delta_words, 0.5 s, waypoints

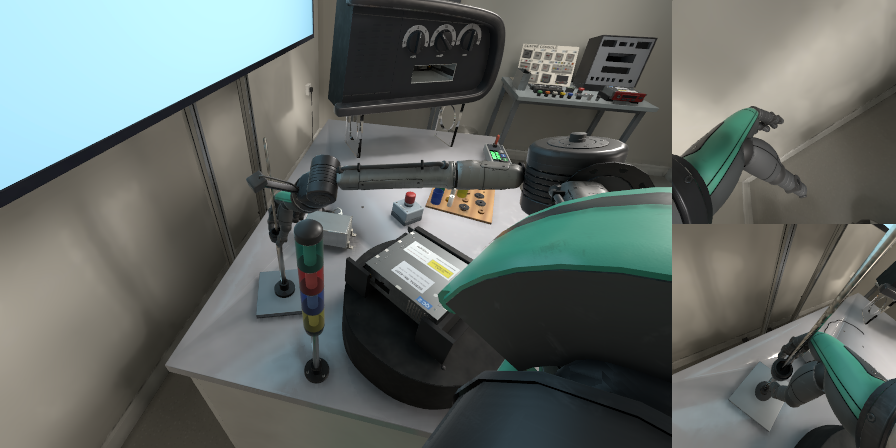R -115 438 493, -27 96 -11, -33 2 94, 39, tips 17 22 124, 25 76 126, 6 76 126, -10 43 56, -22 42 51. L -498 465 49, 1 100 -1, 97 -1 -23, 96, tips 15 12 123, 21 -106 124, 4 -106 125, -13 -107 122, -28 -104 102. Base. Head -42 38. Camera 1412, 2 64 77, 100 -2 0

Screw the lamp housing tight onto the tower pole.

R up 1 away 4 ccw 42 tipleft 1 close 1t500500500i499500500m500499500r500500500l501499500 L left 1 down 1 B500500500
